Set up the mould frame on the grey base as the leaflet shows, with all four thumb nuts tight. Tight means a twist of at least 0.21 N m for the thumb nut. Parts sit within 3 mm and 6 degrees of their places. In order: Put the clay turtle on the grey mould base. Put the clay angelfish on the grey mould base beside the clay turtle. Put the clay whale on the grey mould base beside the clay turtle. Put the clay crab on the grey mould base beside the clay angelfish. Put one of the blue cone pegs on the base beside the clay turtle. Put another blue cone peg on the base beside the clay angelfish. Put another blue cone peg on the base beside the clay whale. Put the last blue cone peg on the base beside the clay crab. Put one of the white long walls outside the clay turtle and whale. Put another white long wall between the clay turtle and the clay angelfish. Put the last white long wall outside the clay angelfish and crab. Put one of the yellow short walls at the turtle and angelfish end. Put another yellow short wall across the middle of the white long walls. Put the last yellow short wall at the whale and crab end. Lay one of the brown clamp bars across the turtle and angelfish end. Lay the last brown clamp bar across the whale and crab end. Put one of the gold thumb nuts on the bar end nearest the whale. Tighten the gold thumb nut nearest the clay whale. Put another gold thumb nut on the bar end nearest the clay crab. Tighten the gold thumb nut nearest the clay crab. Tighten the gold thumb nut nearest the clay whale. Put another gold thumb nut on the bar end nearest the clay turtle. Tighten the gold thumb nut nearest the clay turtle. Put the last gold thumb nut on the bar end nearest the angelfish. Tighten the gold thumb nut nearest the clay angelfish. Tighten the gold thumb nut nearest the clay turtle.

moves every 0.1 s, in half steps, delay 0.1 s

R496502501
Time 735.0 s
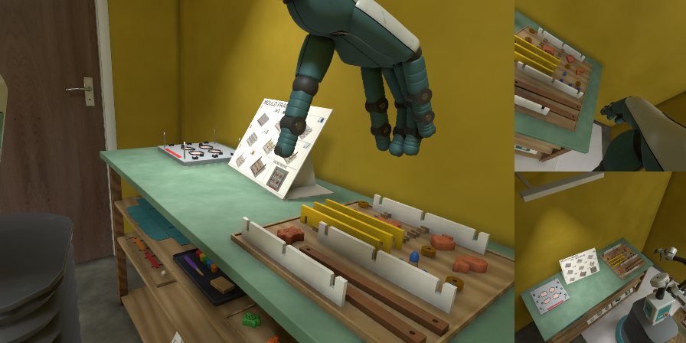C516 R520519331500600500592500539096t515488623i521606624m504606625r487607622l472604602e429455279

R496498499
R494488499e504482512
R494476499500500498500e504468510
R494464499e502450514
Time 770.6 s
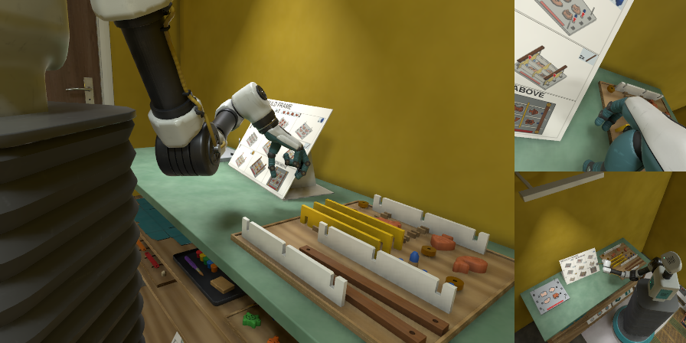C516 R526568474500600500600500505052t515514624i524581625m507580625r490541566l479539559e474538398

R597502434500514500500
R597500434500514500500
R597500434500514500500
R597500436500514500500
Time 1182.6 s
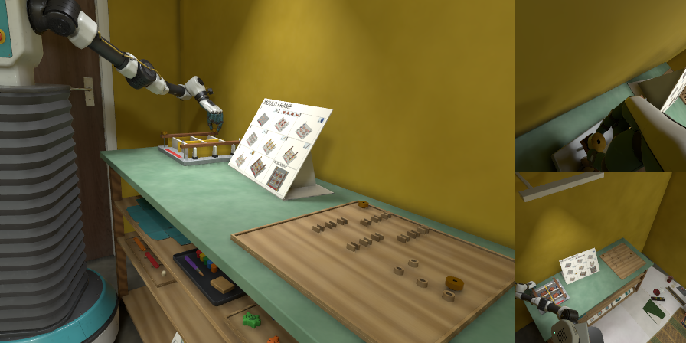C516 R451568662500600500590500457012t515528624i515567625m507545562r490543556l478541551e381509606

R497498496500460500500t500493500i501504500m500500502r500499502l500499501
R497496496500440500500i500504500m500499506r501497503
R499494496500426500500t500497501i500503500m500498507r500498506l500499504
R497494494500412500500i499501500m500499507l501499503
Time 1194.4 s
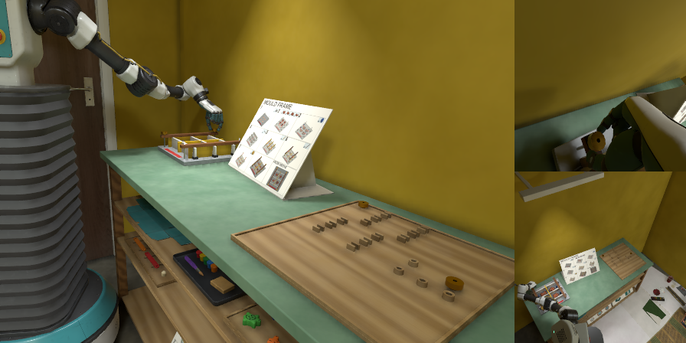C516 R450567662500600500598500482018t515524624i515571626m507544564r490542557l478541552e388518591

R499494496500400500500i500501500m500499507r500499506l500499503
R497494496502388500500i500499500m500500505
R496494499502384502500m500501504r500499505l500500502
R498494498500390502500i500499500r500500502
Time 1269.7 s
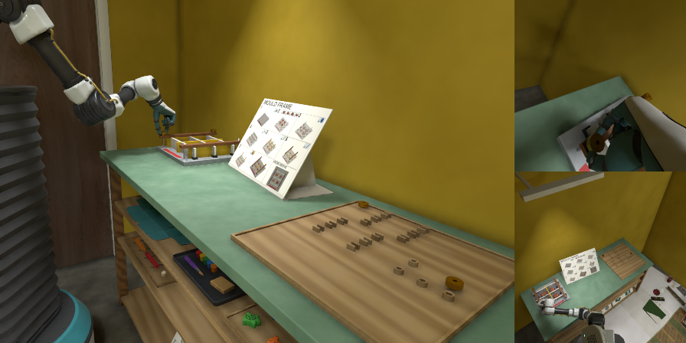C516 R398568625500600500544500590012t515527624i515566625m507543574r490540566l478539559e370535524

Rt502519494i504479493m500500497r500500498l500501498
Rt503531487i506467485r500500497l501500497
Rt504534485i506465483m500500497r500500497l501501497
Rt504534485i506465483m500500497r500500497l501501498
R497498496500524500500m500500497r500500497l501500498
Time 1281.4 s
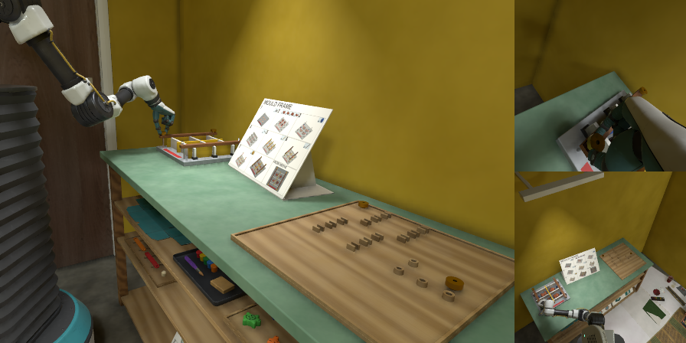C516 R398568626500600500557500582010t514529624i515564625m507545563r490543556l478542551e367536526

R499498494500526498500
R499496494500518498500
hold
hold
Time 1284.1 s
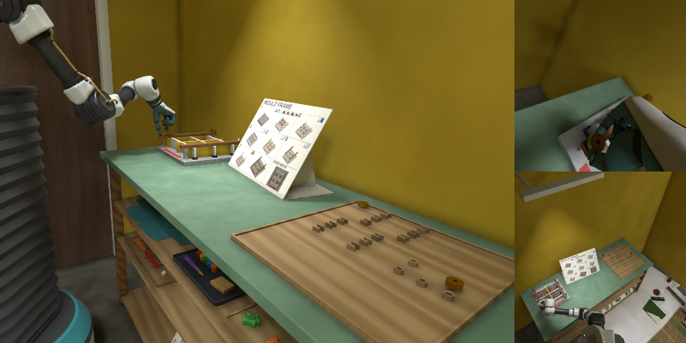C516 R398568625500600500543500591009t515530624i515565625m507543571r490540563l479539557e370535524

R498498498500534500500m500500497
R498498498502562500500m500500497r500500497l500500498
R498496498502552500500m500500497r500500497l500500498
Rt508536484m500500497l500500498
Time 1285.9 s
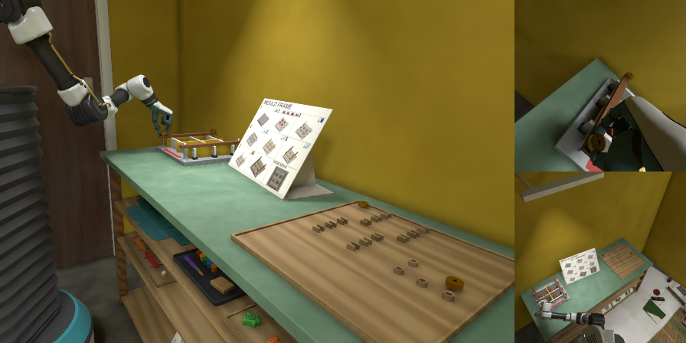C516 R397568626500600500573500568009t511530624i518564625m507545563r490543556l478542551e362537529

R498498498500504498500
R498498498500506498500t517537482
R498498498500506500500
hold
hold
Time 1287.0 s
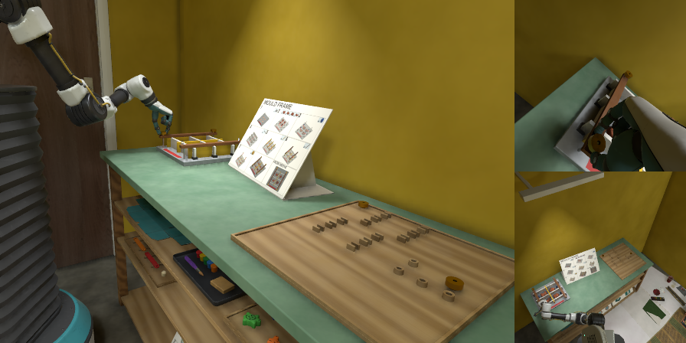C516 R398568626500600500575500567014t510527624i518567625m507545563r490543556l478542551e361537530

Rt505493500i498507500m500498507r500497504l500499503
Rt504497500i498501500m500498507r500498506l501498506
R497496496i498498500m499500506
Rm499500504l500500503
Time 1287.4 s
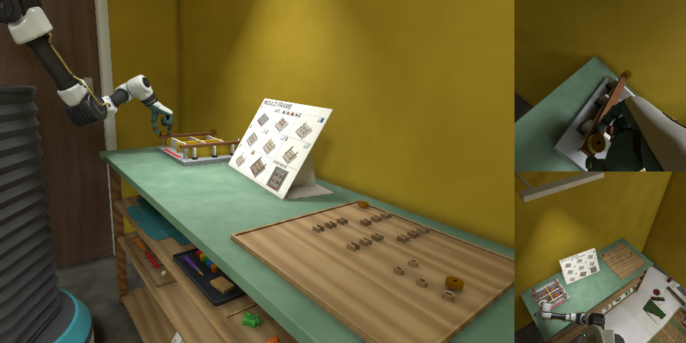C516 R398568626500600500575500566023t514520624i516573625m507543570r490540562l479540556e361537530

R497492496m500500503r500500502l500500502
R499472496500498500500r500500502
R499450496500494498500r500500502
R495446493500482498500r500500502l500500501
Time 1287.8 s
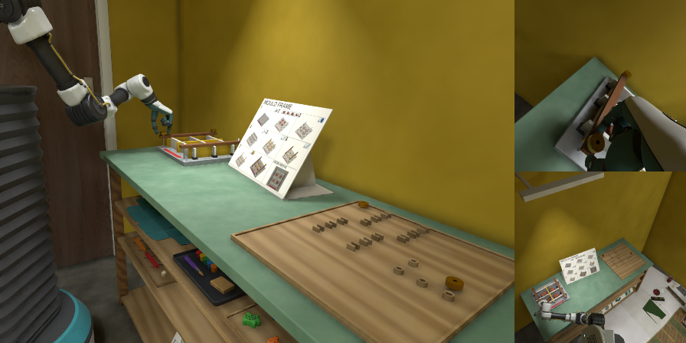C516 R397565626500600500575500567021t515521624i515572625m506543574r490540564l478540559e362536531

R488460488500472500500
R485478484500464500500
R485488484500462500500
R485496484500462500500
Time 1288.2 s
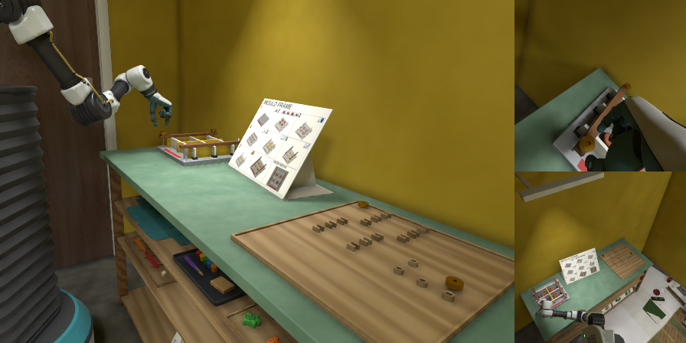C516 R396558624501600500560500580021t515521624i515572625m507543574r490540566l478540559e368535526

R484496486500462502500
R483496484500462502500
R483498484500462500500
R485498484500462500500
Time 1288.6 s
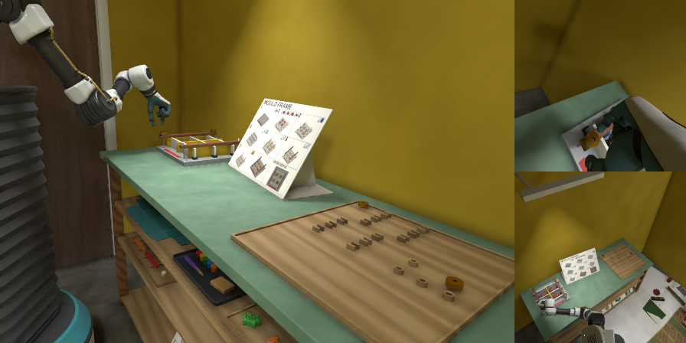C516 R392558621501600500534500594021t515521624i515572625m507543574r490540566l478540559e375534520

R486498486500464500500
R490496487502470502500
R490498489502478502500
R495496493500488500500
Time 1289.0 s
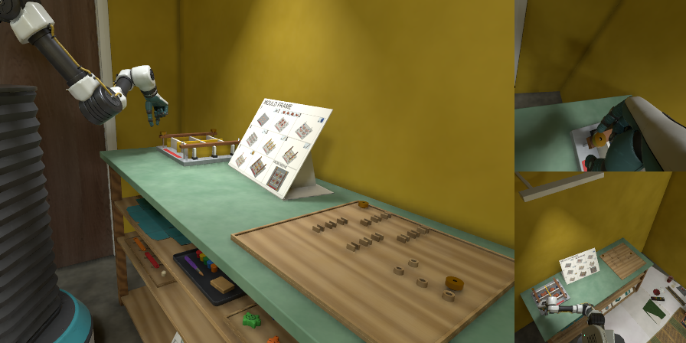C516 R390558619500600501513499599021t515521624i515572625m507543574r490540566l478540559e381531515

hold
hold
hold
hold
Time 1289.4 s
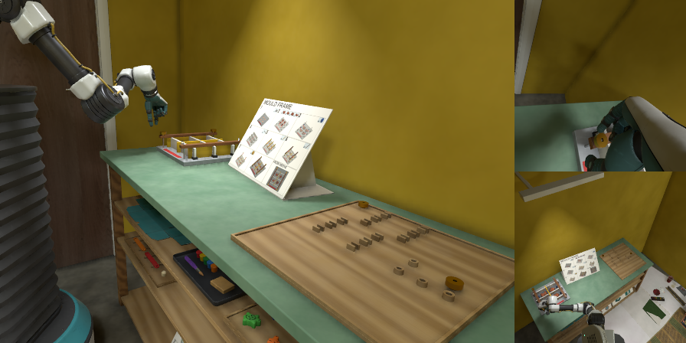C516 R390558619500600500511500599021t515521624i515572625m507543574r490540566l478540559e381530516

hold
hold
R499500496
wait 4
B499499499
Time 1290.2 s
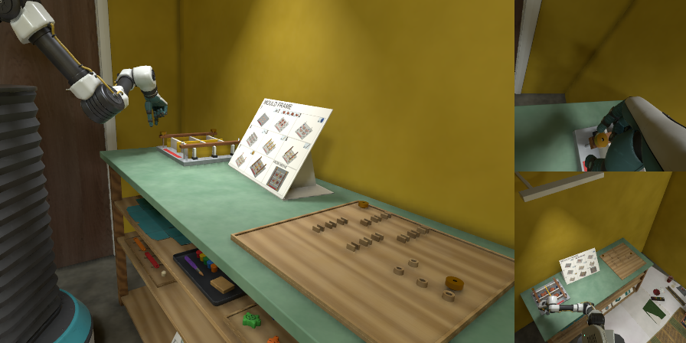C516 R390558619500600500511500599021t515521624i515572625m507543574r490540566l478540559e381530516

B498497498
B497494497
B495492497
B493489495
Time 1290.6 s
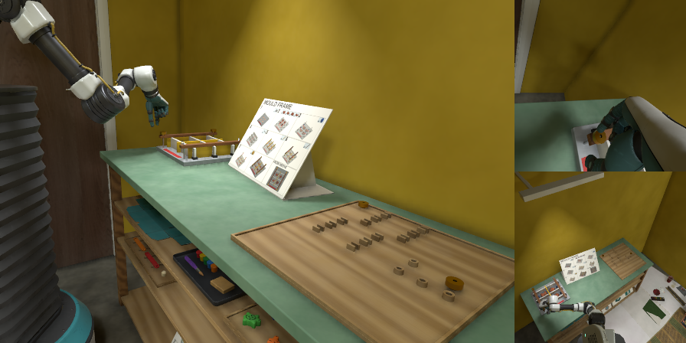C516 R393558617500600500512500599021t515521624i515572625m507543574r490540566l478540559e383530513

B492487494
B491484493
B489482492
B488480490
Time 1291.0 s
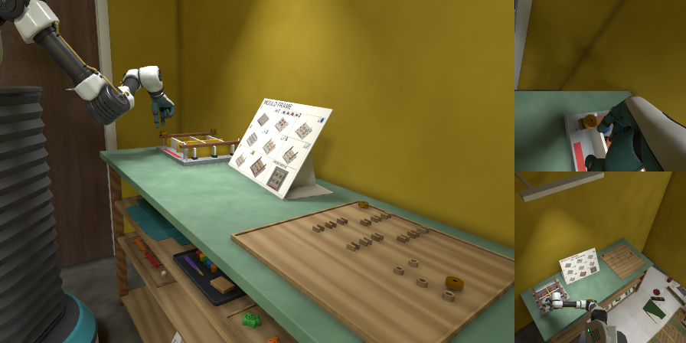C516 R403558610500600500514500599021t515521624i515572625m507543574r490540566l478540559e390530508

B487478489
B485476488
B484474487
B481471485
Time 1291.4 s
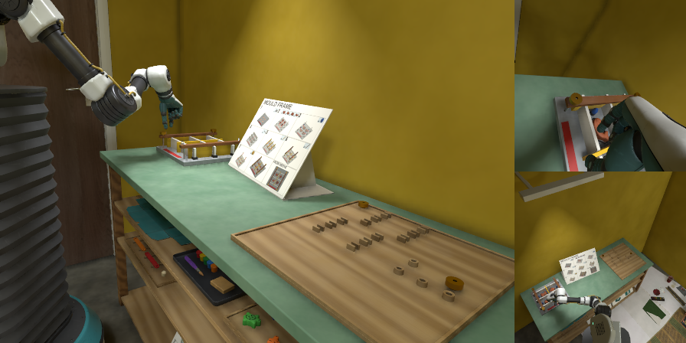C516 R412557601501600500517500599021t515521624i515572625m507543574r490540566l478540559e399530499

B481469485
B480467485
B480467485
B479466484
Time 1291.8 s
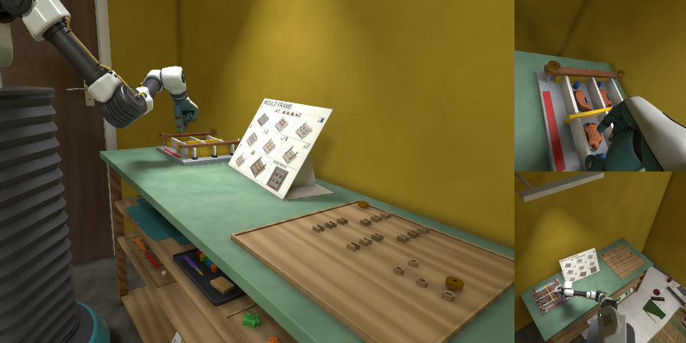C516 R432558587500600500522500598021t515521624i515572625m507543574r490540566l478540559e413530486

B478464483
B478463482
B477461481
B475460481
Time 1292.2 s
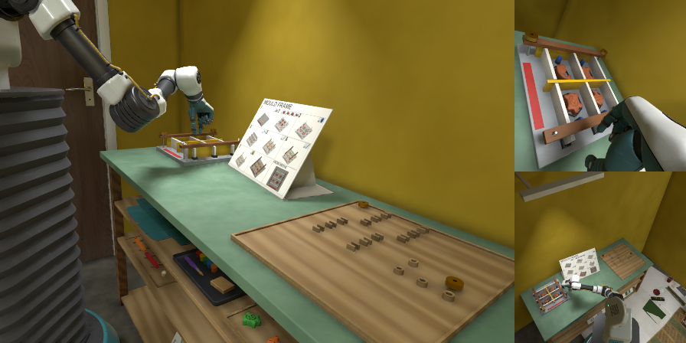C516 R451558570501600500527500596021t515521624i515572625m507543574r490540566l478540559e427530470

B475459481
B474458480
R501502496 B474457479
B473457480
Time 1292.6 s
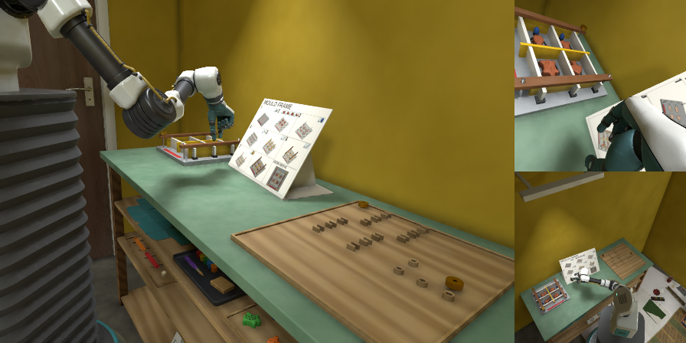C516 R474558546501600500533500594021t515521624i515572625m507543574r490540566l478540559e442530450

B473457479
B473457479
B472454479
B473456479
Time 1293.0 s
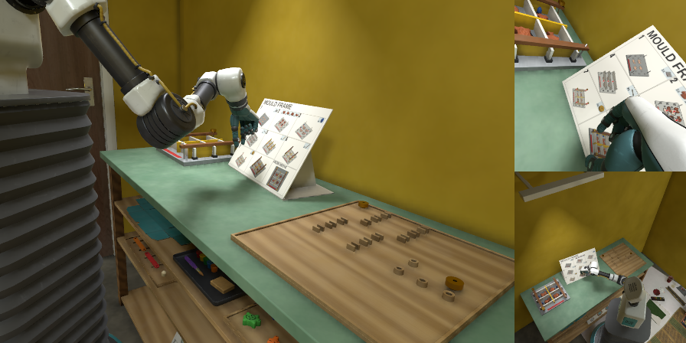C516 R493558525500600500538500593021t515521624i515572625m507543574r490540566l478540559e455531431

B473457479
B473458479
B473457479
B474458480
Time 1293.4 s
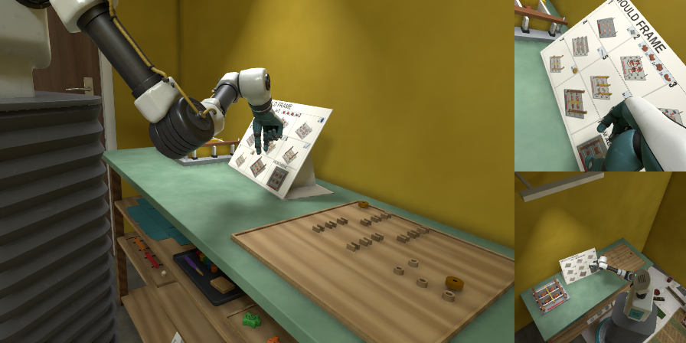C516 R511558501500600500543500590021t515521624i515572625m507543574r490540566l478540559e468531409

B475458480
B475459480
B476460481
B476462482
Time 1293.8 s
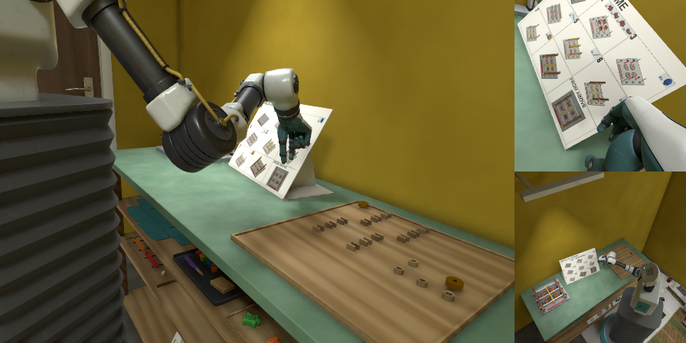C516 R528558478500600500548500588021t515521624i515572625m507543574r490540566l478540559e479531388

B477462482
B477463482
B479465483
B479466484
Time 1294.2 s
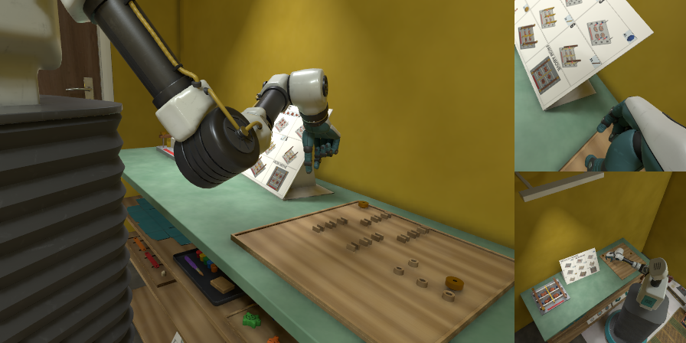C516 R541558455500600500553500585021t515521624i515572625m507543574r490540566l478540559e488531369

B481468485
B481470486
B483472486
B484474487
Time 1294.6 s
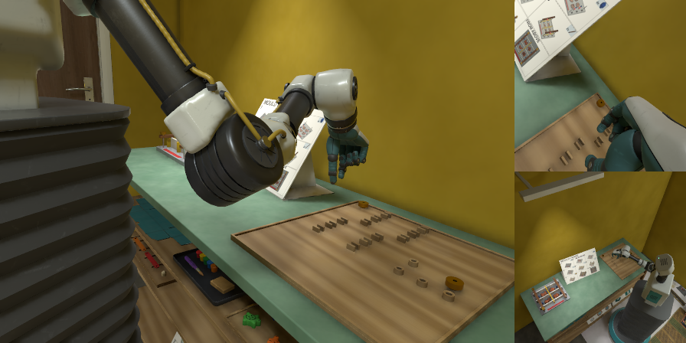C516 R552558435500600500557500582021t515521624i515572625m507543574r490540566l478540559e495531353

B485475488
B486478490
B488480490
B489482491
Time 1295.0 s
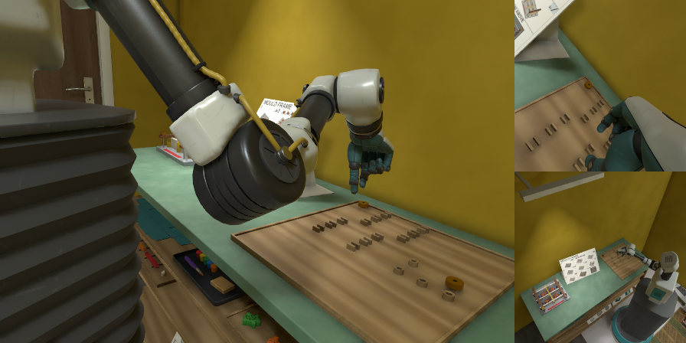C516 R559558421500600500559500581021t515521624i515572625m507543574r490540566l478540559e499531340

B491484493
B492487494
B494489495
B495492496
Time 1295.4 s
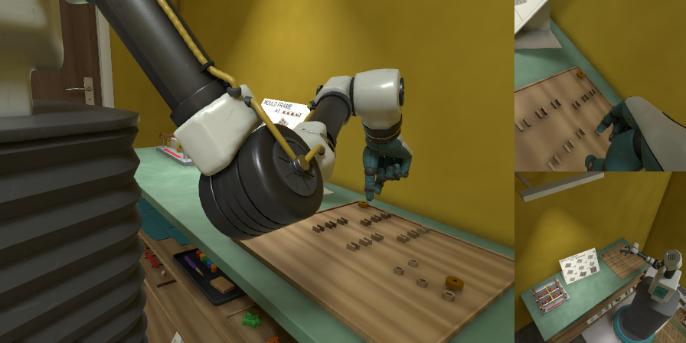C516 R563558414500600500560500580021t515521624i515572625m507543574r490540566l478540559e502531333

B496494497
hold
B499498499
hold
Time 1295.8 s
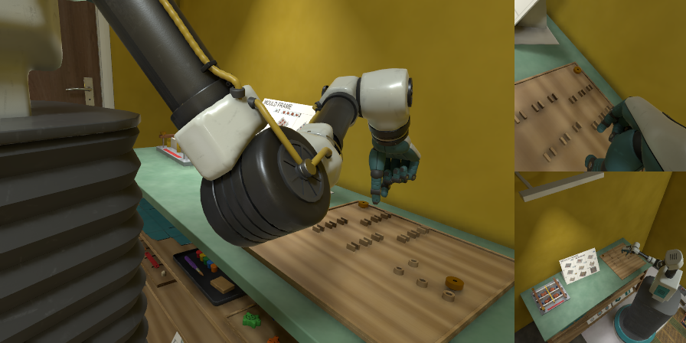C516 R564558411500600500561500579021t515521624i515572625m507543574r490540566l478540559e503531330

hold
hold
hold
R512502486500490500500
R526502471500478500500
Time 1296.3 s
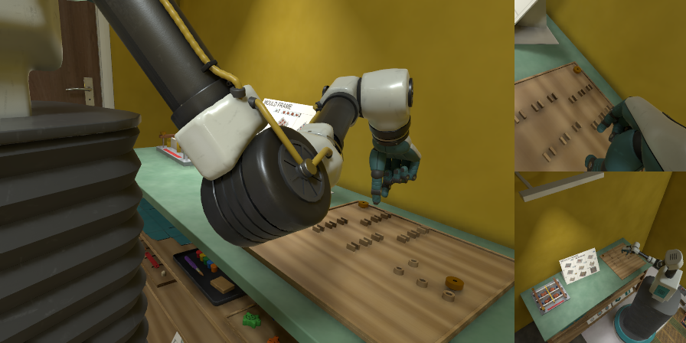C516 R564558411500600500559500581021t515521624i515572625m507543574r490540566l478540559e504530329

R540502457500468500500
R547500450500462500500
R550500445500458500500
R552500445500458500500
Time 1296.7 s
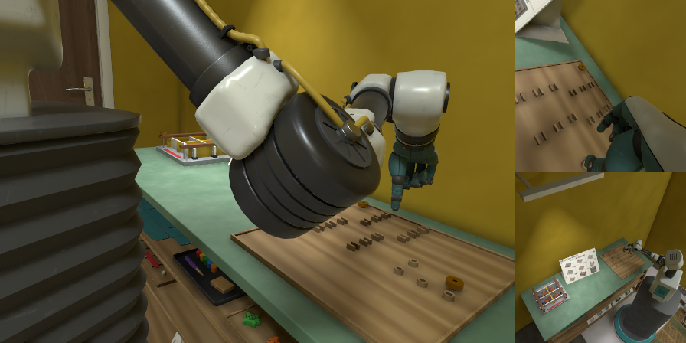C516 R574558401500600499537501593021t515521624i515572625m507543574r490540566l478540559e514517318

R552502445502458500500
R552504445500458500500
R552518445500458500500
R548536448500460500500
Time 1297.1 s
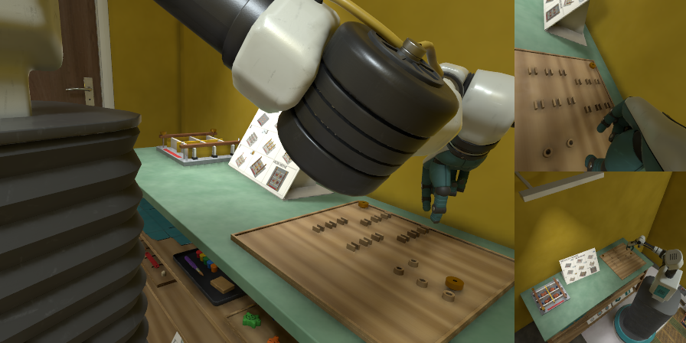C516 R583559391501600499513500599021t515521624i515572625m507543574r490540566l478540559e521509318

R538564459500468500500
R528584471500476500500
R514588484500486500500
R505576491
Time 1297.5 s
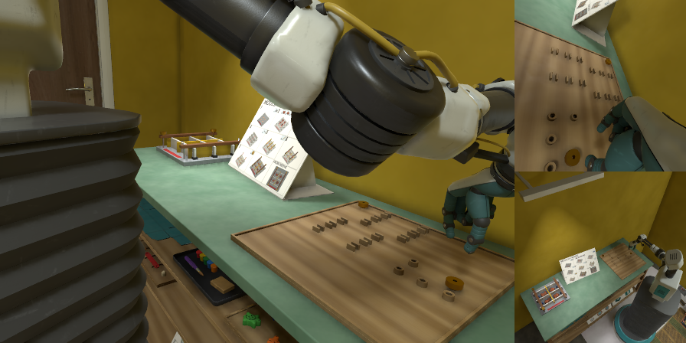C516 R591574383500600501492499600021t515521624i515572625m507543574r490540566l478540559e523511333

R497552496498498498500
hold
hold
hold
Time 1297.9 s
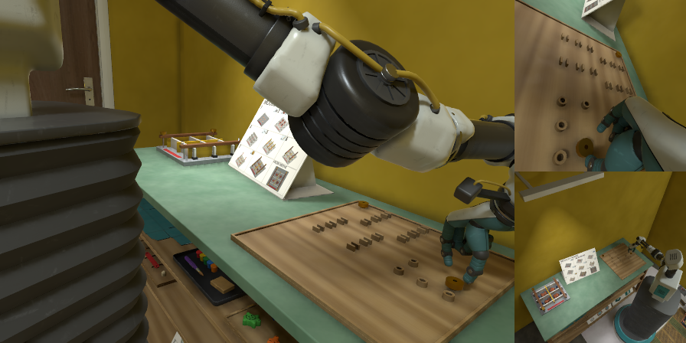C516 R591580383500600500491500600021t515521624i515572625m507543574r490540566l478540559e522511338

hold
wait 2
R498502502
hold
R498502502
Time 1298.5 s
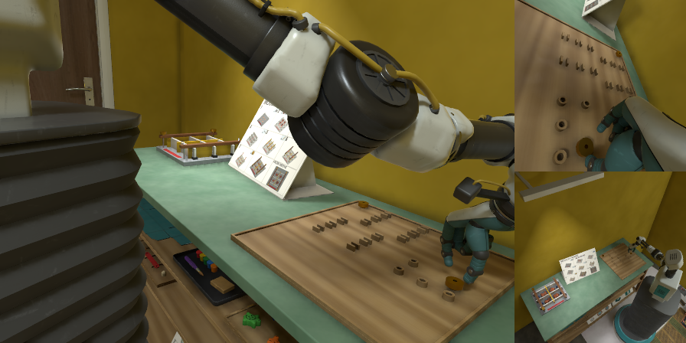C516 R591580383500600500491500600021t515521624i515572625m507543574r490540566l478540559e522511338

hold
hold
R491510493
R486522488500502500500
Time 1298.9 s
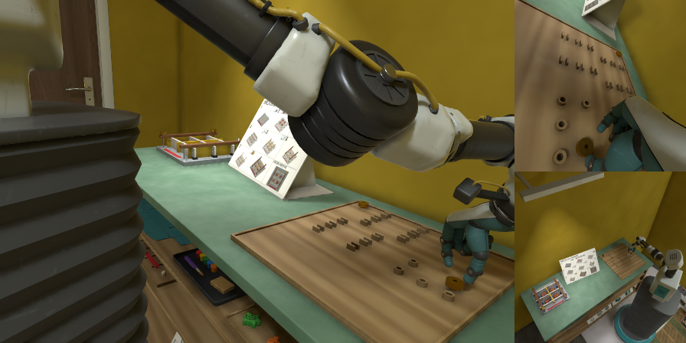C516 R591581383500600500491500600021t515521624i515572625m507543574r490540566l478540559e522512338

R488528488
R495524495
R498514500
hold
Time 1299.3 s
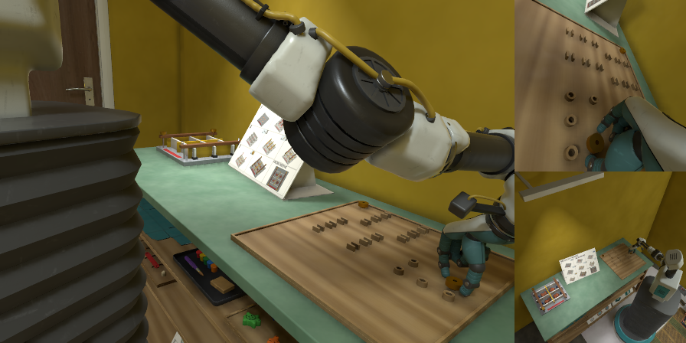C516 R589586381500600500492500600021t515521624i515572625m507543574r490540566l478540559e522513338

hold
hold
Rt500504500i500495500
hold
Rt500504500i500495500
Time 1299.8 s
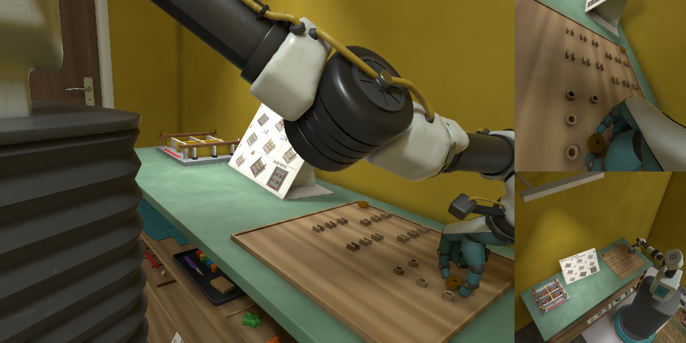C516 R589586381500600500492500600016t515524624i515568625m507543574r490540566l478540559e522513338

Rt500504500i500495500
Ri500495500
Rt500504500i500497500
Ri500495498
Rt501511497i502488496m500500498r500500498l501500498
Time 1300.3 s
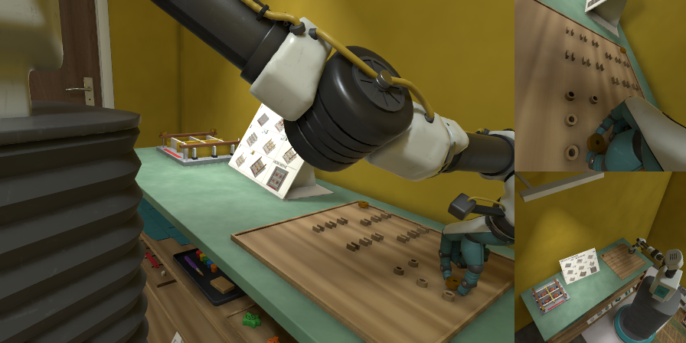C516 R589585381500600500492500600013t515526625i515565626m507543574r490540566l478540559e522513338

Rt502518495i503481494m500500497r500500497
Rt502520494i503482494m500500497r500500497l501500497
Ri503481494m500500497r500500497
R498496500t502520494m500500497r500500497l501500498
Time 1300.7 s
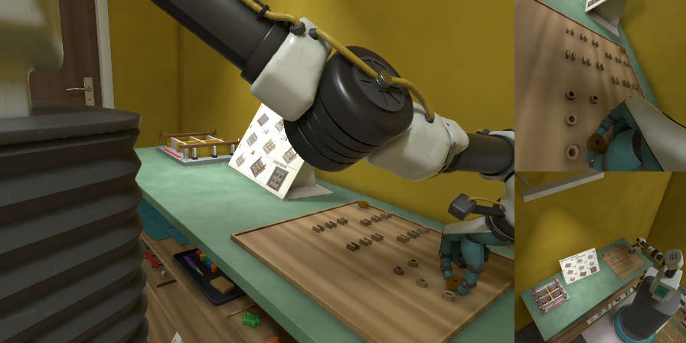C516 R589586381500600500492500600011t515527624i516564625m507543571r490540563l479540557e522513338

R498474500m500500497r500500497l500500498
R498448500m500500497r500500497l500500498
R496420503502498500500
R489408510502496500500m500500497r500501497l500501498
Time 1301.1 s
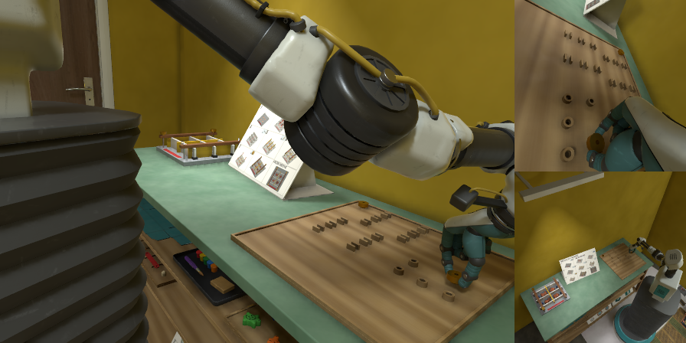C516 R589577382500600500491500600011t515528624i516564625m507543567r490540559l479540554e522512331

R473412533500484500500
R452434556500472502500
R439460575500462502500m500501498r500501499l500501498
R436480579500460502500
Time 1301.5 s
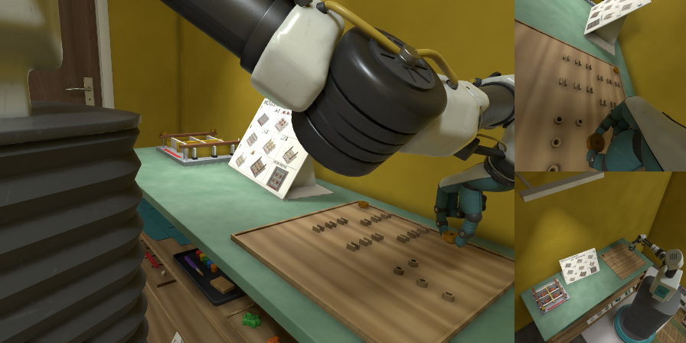C516 R583563389500600500479500598011t515528624i516564625m507543564r490541557l478541552e522511329

R436494581500460500500
R436498581500460500500m500501499r499501499
R436500581500460500500
R434500582500460500500
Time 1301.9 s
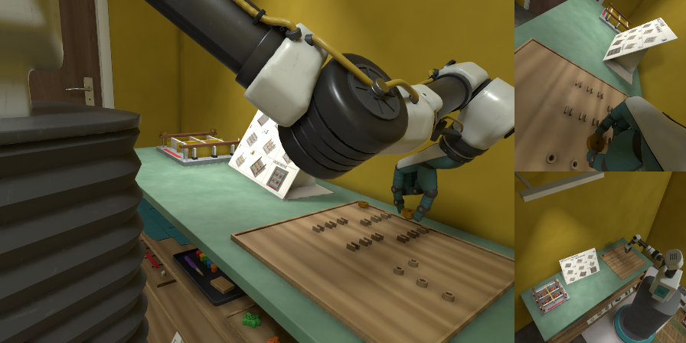C516 R571562405500600500453500588011t515528624i516564625m507545563r490542556l478542551e519516343

R434502580500460500500
R437500575500462500500
R447500563500466500500
R461500549500474500500
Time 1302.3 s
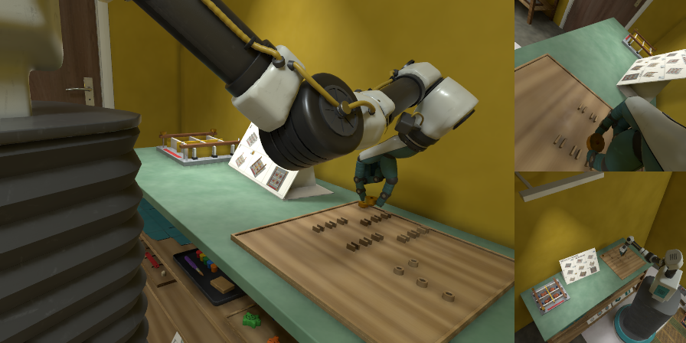C516 R559562420500600501431500572012t515528624i516564625m507545562r490542556l478542551e514519360

R478500526
hold
hold
hold
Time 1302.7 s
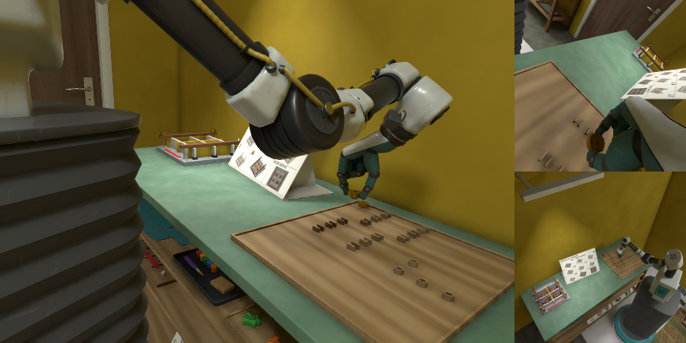C516 R555562425500600501425500566012t515528624i516564625m507545562r490542556l478542551e513518364

hold
B501501503
B505505510
B511511521
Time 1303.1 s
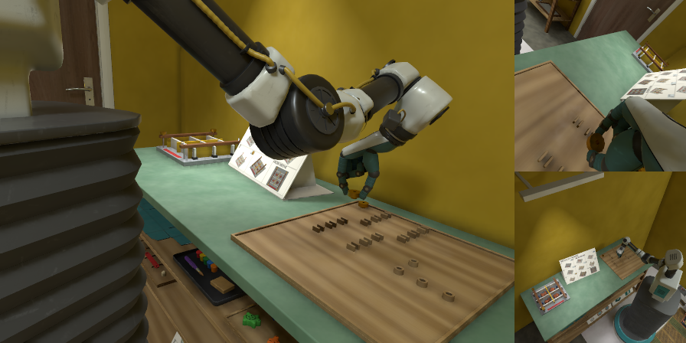C516 R554561429500600501424499565012t515528624i516564625m507545562r490542556l478542551e513518366

B517518533
R497502507498498500500 B523524545
R497502505 B527530555
B531534563
